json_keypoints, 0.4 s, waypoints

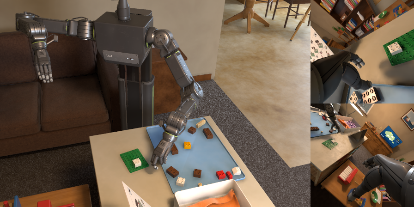R 440 -225 358, 0 0 -100, 80 60 0, 81, tips 13 -10 103, 18 89 104, 3 90 105, -11 90 102, -24 88 86. L 558 330 73, 3 5 -100, -90 44 0, 47, tips 12 -9 105, 20 -69 105, 5 -69 105, -8 -33 56, -18 -33 50. Base. Camera 1500 554 1054, -80 -21 -57, -26 96 1
{"right": {"points": [440.1, -225.5, 477.8, 400.4, -255.6, 357.6, 480.6, -194.8, 358.0], "thumb": [12.5, -10.3, 103.3], "index": [17.7, 89.0, 104.3], "middle": [3.3, 89.5, 105.3], "ring": [-10.5, 89.9, 102.2], "little": [-23.7, 87.9, 85.7]}, "left": {"points": [554.6, 324.0, 192.5, 527.9, 344.4, 72.6, 588.0, 315.0, 72.9], "thumb": [12.5, -9.3, 104.6], "index": [20.1, -68.8, 105.3], "middle": [5.0, -68.8, 105.4], "ring": [-8.1, -33.5, 55.7], "little": [-18.1, -33.1, 50.5]}, "base": [0.0, 0.0, 0.000]}

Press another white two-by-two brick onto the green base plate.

{"right": {"points": [440.1, -225.2, 477.8, 400.4, -255.3, 357.6, 480.6, -194.5, 358.0], "index": [17.8, 89.0, 104.3]}, "left": {"points": [580.1, 432.3, 178.9, 546.6, 437.0, 58.9, 613.5, 429.1, 58.9], "thumb": [12.4, -9.6, 104.6], "index": [20.0, -68.4, 105.3], "middle": [5.0, -68.7, 105.5], "ring": [-8.1, -33.9, 55.6], "little": [-17.7, -32.7, 49.8]}, "base": [0.1, 0.0, 0.000]}
